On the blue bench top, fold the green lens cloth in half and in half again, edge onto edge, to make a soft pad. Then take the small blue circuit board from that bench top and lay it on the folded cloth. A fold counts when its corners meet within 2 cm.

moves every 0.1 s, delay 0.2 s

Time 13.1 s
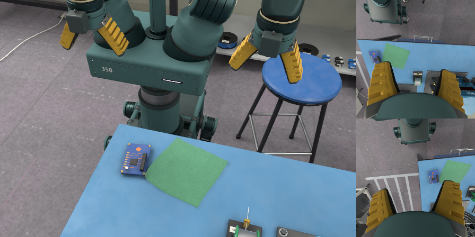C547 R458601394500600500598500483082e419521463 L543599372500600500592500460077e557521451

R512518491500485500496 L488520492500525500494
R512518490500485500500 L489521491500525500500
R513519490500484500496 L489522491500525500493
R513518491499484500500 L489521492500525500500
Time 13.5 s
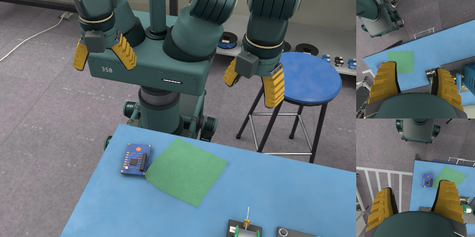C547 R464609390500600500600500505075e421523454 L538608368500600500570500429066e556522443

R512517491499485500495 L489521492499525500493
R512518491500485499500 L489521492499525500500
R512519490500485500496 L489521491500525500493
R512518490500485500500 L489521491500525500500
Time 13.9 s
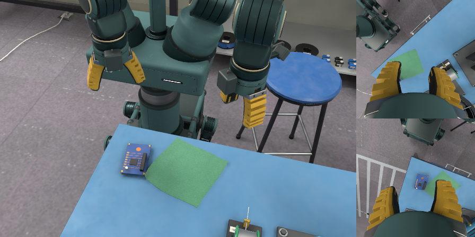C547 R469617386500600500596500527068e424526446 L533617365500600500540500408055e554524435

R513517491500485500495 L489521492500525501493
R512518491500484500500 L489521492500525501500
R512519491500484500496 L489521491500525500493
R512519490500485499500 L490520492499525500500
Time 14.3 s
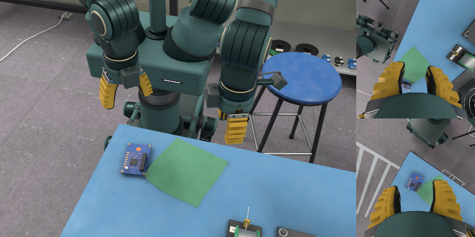C547 R474624382500600500588500548061e427531437 L528626361500600501504501400044e553527426

R513518490500485499495 L490518494499525500493
R513518491499484500500 L492515495500525500500
R513519491499484500495 L493513496500526500497
R512519490500485500500 L491521495500520500500
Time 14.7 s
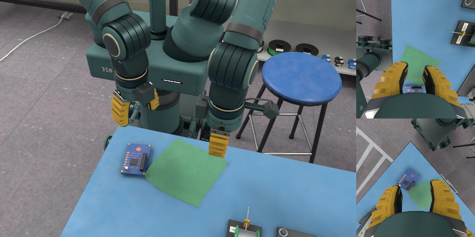C547 R479632377500600501575500567055e430536429 L524634358500600500468500405033e552531418

R512517490500485500497 L485533493500510500500
R511516491500486500500 L483539493500504500500
R509514493500489500500 L486535495
R506509496499493500500 L491523499
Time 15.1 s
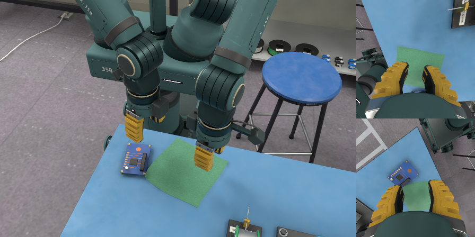C547 R484640373500600500558500582050e433543421 L519645356500600501446501416031e550536410

R502503499499497500500 L496508500
R500500500 L499501501
R500500500
hold
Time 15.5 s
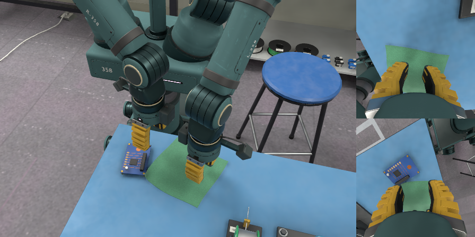C547 R486643372500600500550500587050e435546418 L516653355500600500445500416031e547541402

L500503500
L500508500
L500511500
L500511499
L500507500
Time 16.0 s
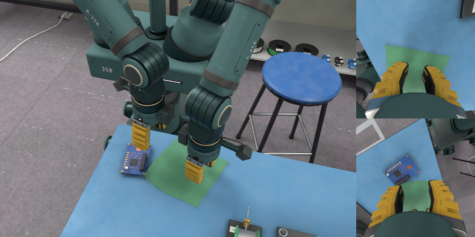C547 R486643372500600500550500586050e435546418 L516654355500600500445500416031e546542402

L500503500
hold
hold
hold
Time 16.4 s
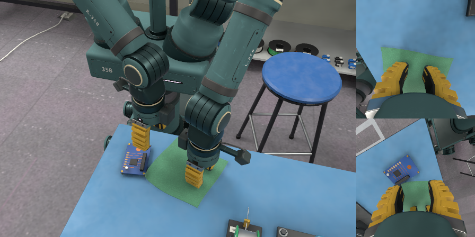C547 R486643372500600500550500586050e435546418 L516657355500600500446500416031e546544400

L500501500
L500503500
L500505500
L500506500
L500506500
L500505500
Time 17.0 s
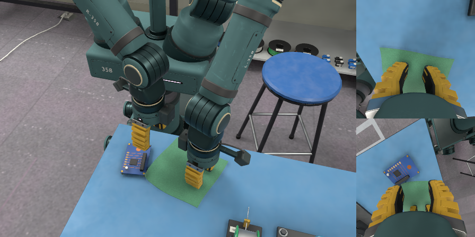C547 R486643372500600500550500586050e435546418 L516659355500600500446500416031e546544399

L500500500
hold
hold
hold
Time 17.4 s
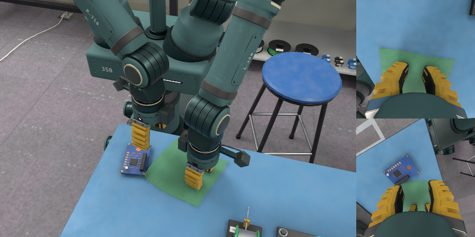C547 R486643372500600500550500586050e435546418 L516659355500600500446500416031e545545399

hold
hold
L502501500
L504502499500499500500
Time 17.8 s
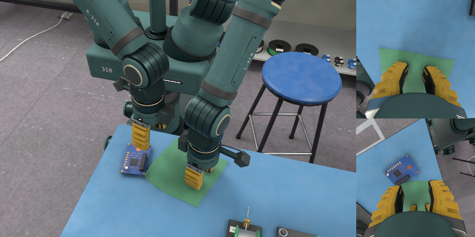C547 R486643372500600500550500586050e435546418 L516659355500600500446500416031e546545399

L508502497500498500500
L512502495500498500500
L515502494500498500500
L517502493500498500500
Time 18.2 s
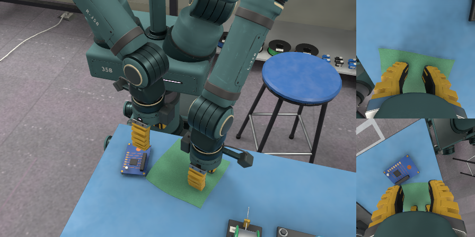C547 R486643372500600500550500586050e435546418 L518659354500600500447500415031e546545399

L517502493500498500500
L514502494500498500500
L510502496500498500500
hold
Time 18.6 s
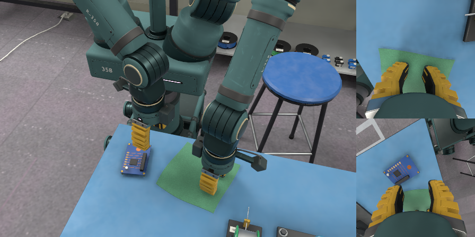C547 R486643372500600500550500586050e435546418 L524659351500600500449500414031e550546399

hold
hold
R511505496500501500500 L501495500500500500503
R521510491 L502488499500500500511
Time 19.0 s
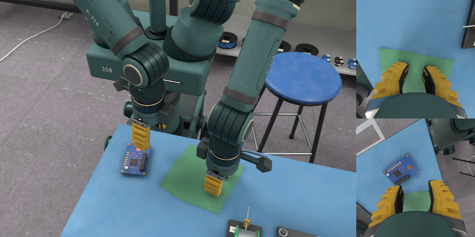C547 R486643372500600500550500586050e435546418 L526659351500600500450500413031e551546399

R529513487500501500500 L505483496
R530513485 L508482494500501500517
R530513485 L511486492
R525512486 L513492491500501500500
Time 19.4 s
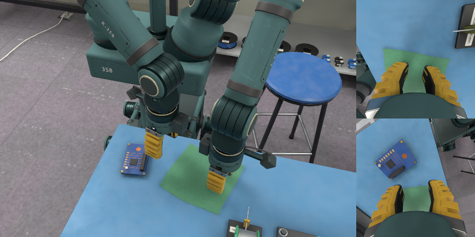C547 R495647368500600500551500586050e441550414 L527654350500600500450500413037e552544402

R515507491 L508497493
L503499497
hold
hold
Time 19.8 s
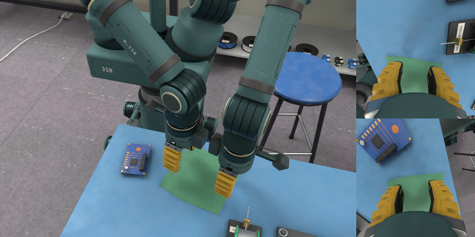C547 R504651363499600500551500586050e449558410 L531651347500600500449500414050e554543403

R500507499500499500500 L500507500500499500500
R499514498500498500500 L499514501500498500500
R498516498 L499516501
R498513499 L500513500
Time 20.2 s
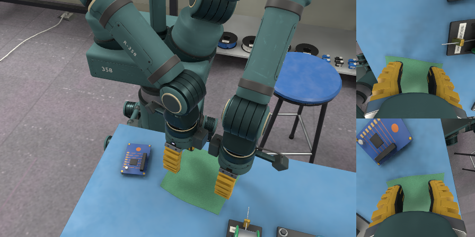C547 R504653363500600500551500586050e450558409 L531653347500600500450500413050e554544403

R499510501 L500510500
R500507500 L500507500
R500504500
L500501500
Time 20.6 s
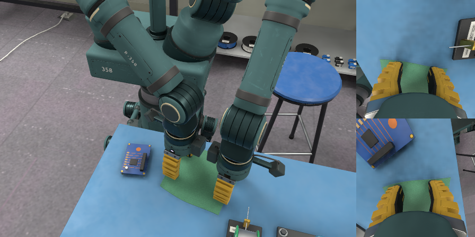C547 R503658362500600500550500587050e450561408 L531658347500600500451500413050e553547400

hold
hold
L500501500
R500502500 L500502500
R500505500 L500504500
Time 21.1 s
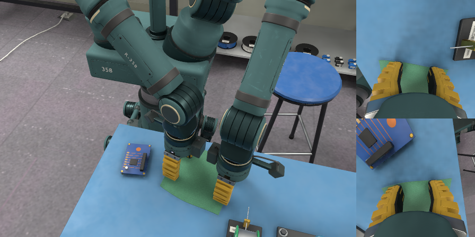C547 R503659362500600500550500587050e451562407 L531659347500600500451500413050e553547399

R500506500 L500505500
R500506500500500500490 L500505500500500500490
R500505500500500500490 L500505500500500500490
R500505500500500500490 L500504500500500500490
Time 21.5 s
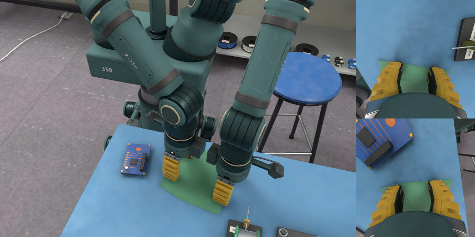C547 R503659362500600500550500587050e451562407 L531659347500600500451500413050e553548399

R500505499500500500490
R499505499500500501490
R500504500500500501490 L500504500500500500490
R500504500500500500490 L500504500500500500490
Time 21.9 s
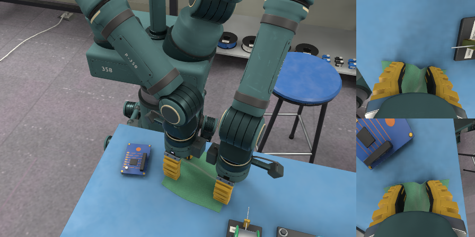C547 R503659362500600499550500587042e451562407 L531659347500600499451500413042e553547399

L500504500500499500490
R499505499500500500490
R499504499500500500490 L501504500501500501490
R499504500500500500490 L501504500501500501490
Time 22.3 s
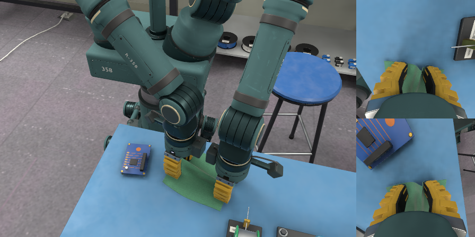C547 R503659362500600499550500587030e451562407 L531659347500600499451499413034e553547399

R500504500500500500490 L501504500500500500490
R500504500500500500490 L500504500500500500490
R500504500500500500490 L501504500500500500490
R500504500500500500494 L501504500500500500490
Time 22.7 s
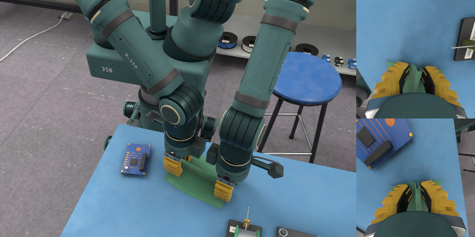C547 R503659362500600499550501587014e451562407 L531659347500600499451499413026e553547399

R500504499500500500495
hold
L501503500501500500490
R499504500 L501503500501500500490
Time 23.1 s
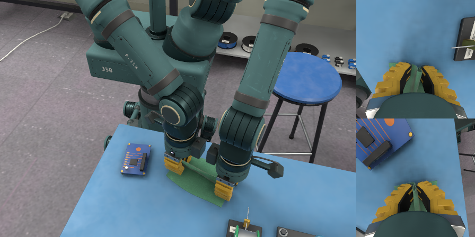C547 R503660362500600499550501587004e451562407 L531659347500600499451499413018e553547399

L500503500500500500494
L500503500500500500494
hold
hold
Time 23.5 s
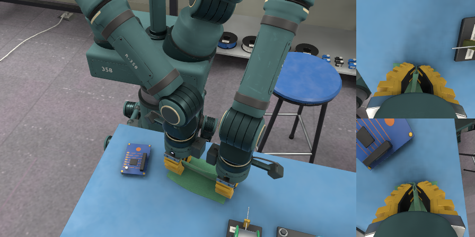C547 R503660362500600499550501587004e451562407 L531660347500600499451499413003e553548399

hold
R500499500 L500497500
R500494500 L500492500
R500486499 L500485499
R499479498499499501500 L499479498499500501500
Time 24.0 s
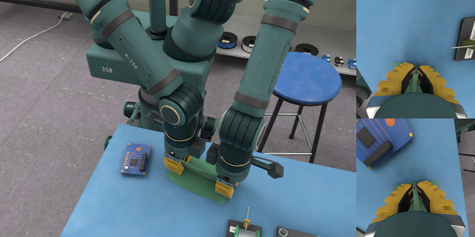C547 R503659362500600499550500587004e451562407 L531659347500600500451500413003e553547399

R497475495495500504500 L498475495494500503500
R496474493490500506500 L497475493490500506500
R496475493488500506500 L496476493488500507500
R496479494490500506500 L496480494490500505500
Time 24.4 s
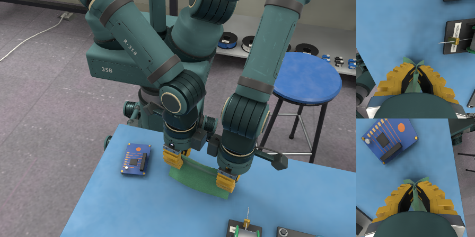C547 R502650361496600494550507586004e450557410 L530650345497600494451493413003e554543403

R498488495494500504500 L497488495494500503500
hold
hold
R500500500
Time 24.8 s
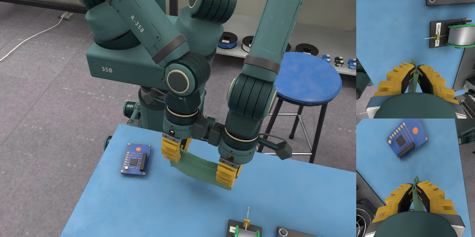C547 R501643359490598483549520585004e454550416 L529643343490598482452480415003e556538410

hold
hold
R502505503494500503500 L502505504494500503500
R504510507488500506500 L504510508488500506500
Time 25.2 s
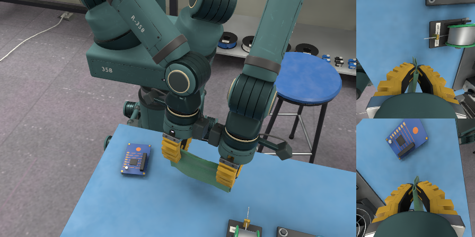C547 R501643359490598483549520585004e454550416 L529643343490598482452480415003e556539410

R506512511485500508500 L507512512486500508500
R507512512486500508500 L507511511486500508500
R507514514486500508500 L508514513486500508500
R509515516487500508500 L509515516486500508500
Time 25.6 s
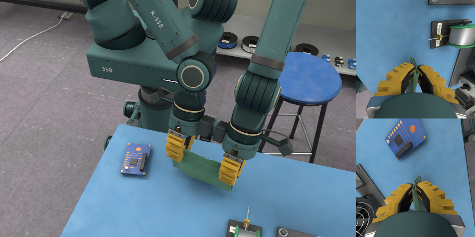C547 R503647362481593467546537580004e462548420 L531647346482593468454463419003e559538413

R511514518489500506500 L510515519489500506500
R510513519492500504500 L510514519492500504500
R509512518495500503500 L509512518495500503500
R509510516497500502518 L509510517497500502520
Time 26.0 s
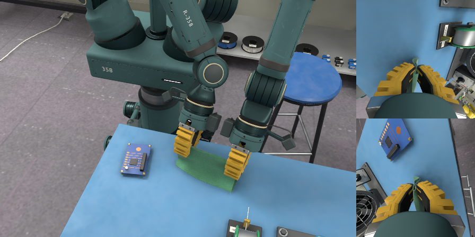C547 R507653369473584453542555573004e478548428 L535653353473584452459445427003e563538415

R507505511 L506505511
R502501505 L502500504
R500498501 L500498501
R501498502 L501497501
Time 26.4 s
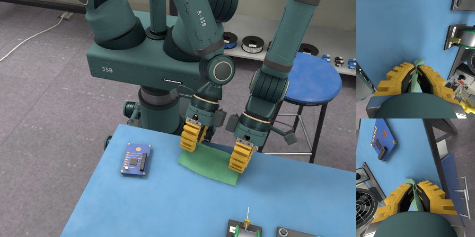C547 R510656374471581449540559570015e486549432 L538656359471581449460441430003e565539415

R501498502
hold
L499500500
hold
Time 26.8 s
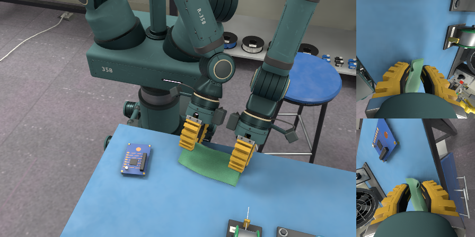C547 R510655375471581449540558570024e485549433 L538655359471581449460441429024e566539416

hold
hold
R502499503 L502499504
R505497508 L505497508
R508495513 L507495512
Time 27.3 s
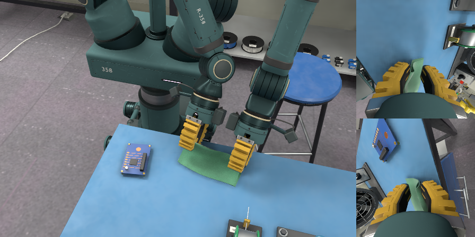C547 R510655375471581449540558570024e485548433 L538655359471581449460442429024e565539416

R506493515501500500503 L507494514501498500503
R497486516506500497500 L505488512504490501500
R486479517512501493508 L502482507508483502506
R478477515514503491500 L497481505509480503500
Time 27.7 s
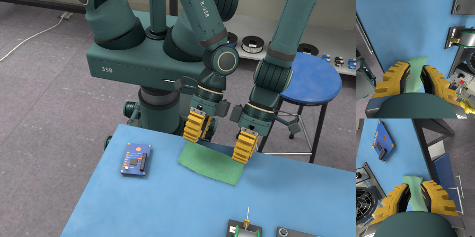C547 R513653380471582450540557571024e486547435 L541653364473582449462442428024e566536421

R476480512514505491503 L495484504509480503500
R480487507511508492500 L496490502508482502500
R485493503506511494500 L496494501507484502500
R488496502503513495500 L496496500507486502500
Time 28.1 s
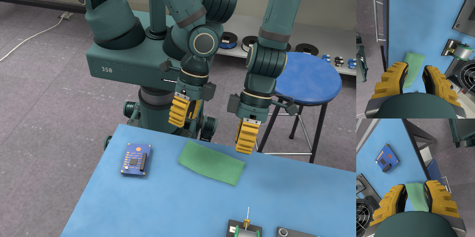C547 R504644386480593468550538578037e468537434 L540645367483587453487451414032e560529428

R489498501503514496503 L497498501507486502505
R488498500503515496500 L495498500507485502500
R487499499503516495500 L494498499507484501500
R485499499503517495503 L492498499507483501509
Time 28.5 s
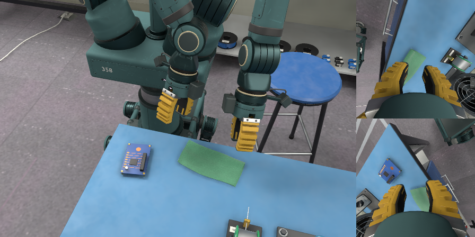C547 R499642387482595476567530568042e461535434 L538644367490591460508460409032e551526428

R482500498503520494500 L490499500508480502500
R481500496503522494503 L489500500510478503500e458499491
R481501493503522493500 L489501499510477503500e456501490
R481503489503523493505 L489502499510477503505
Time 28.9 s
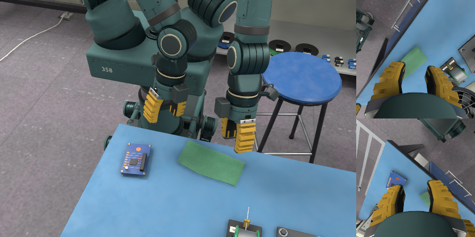C547 R493642386485598485585521549051e456534433 L535643367497595468534471410042e537524426

R479506482504523493500 L490503499510477503500
R479509474504522493505 L489506498510478503500
R480513466504523493500 L485510498511477503500
R483514465503521494503 L483514497511477503500
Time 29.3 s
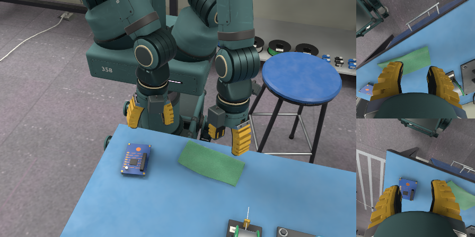C547 R484644381491599494598510519062e449535430 L530644367501598482563486424049e521525422

R487512468502518495500e487520479 L484517497510478503500
R492508478501512496500e489514486 L489515498507483502500
R496504490 L494508499504491501500
R499501498500501499500
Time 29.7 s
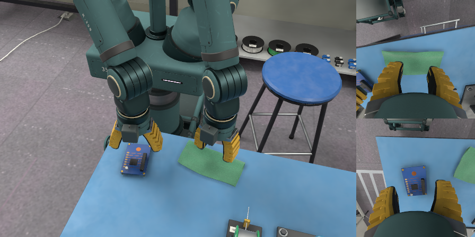C547 R477649367498600500600502490068e443543420 L524650366500600498585498447049e507532414

hold
L500500500
L500503500500499500500
L501510501500497500500
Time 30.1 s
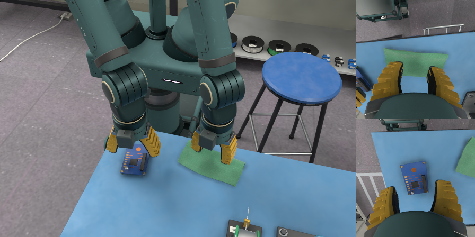C547 R477650366500600500599500488068e441545419 L523651365500600500587500451049e504534412

L502514502500497500500
L501514501500498500500
L500512500
L500509500
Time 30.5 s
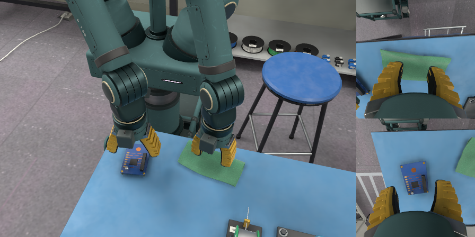C547 R477650366500600500599500488068e441545419 L523655366500600500589500454049e505536410

L500506500
hold
hold
hold
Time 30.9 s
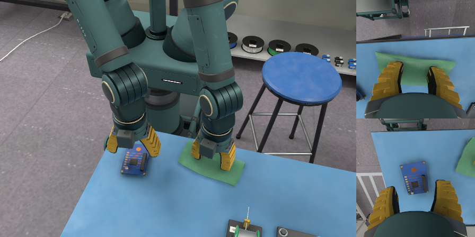C547 R477650366500600500599500488068e441545419 L523659366500600500589500454049e505538407

L500501500
L500503500
L500504500
L500504500
L500504500500500500490
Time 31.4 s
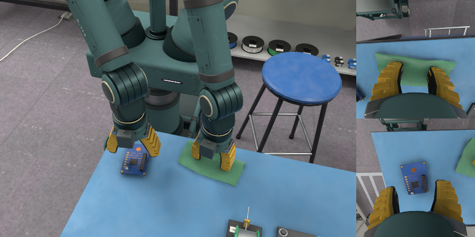C547 R477650366500600500599500488068e441545419 L523659366500600500589500454049e506538406

L500504500500500500490
L500504500500500500490
L500503500
L500503500500500500490
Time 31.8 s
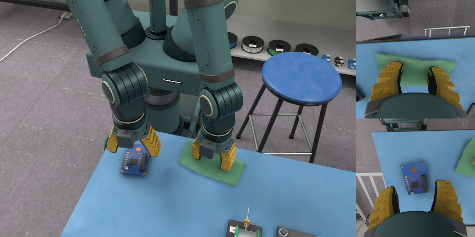C547 R477650366500600500599500488068e441545419 L523659366500600500589500454049e506538406

L500504500500500500490
L500503500500500500490
L500503500500500500490
L500504500500500500490
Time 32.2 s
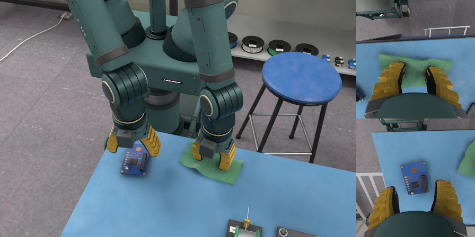C547 R477650366500600500599500488068e441545419 L523659366500600499589500454039e506538406

L500503500500500500490
L500503500500500500490
hold
L500504500501500500490
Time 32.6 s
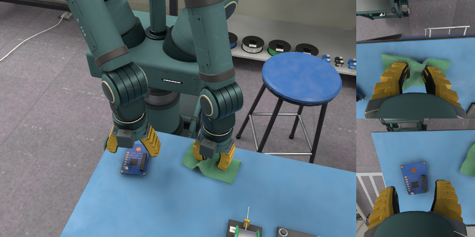C547 R477650366500600500599500488068e441545419 L523659366500600499589500455033e506538406

L499503500501500500490
L500503500500500500490
L500503500500500500490
hold
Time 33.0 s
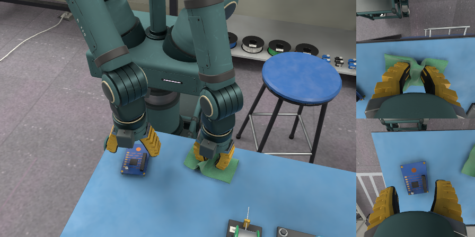C547 R477650366500600500599500488068e441545419 L523659366500600500589500455025e506538406

L499503500500500500491
L500503500500500500491
L500503500500500500494
L500503500500500500494
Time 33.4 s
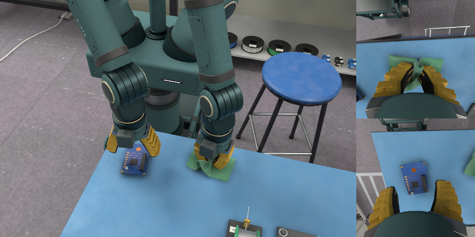C547 R477650366500600500599500488068e441545419 L523659366500600500589500455011e506538406

hold
hold
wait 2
L499497501500500500490
L499491501
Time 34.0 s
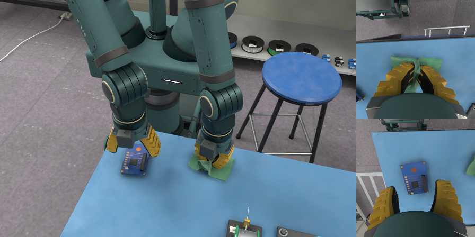C547 R477650366500600500599500488068e441545419 L523660366500600499589500455004e506538406

L499484501501500501500
L498480501502500503500
L497482501504500508500
L497486501507500513500
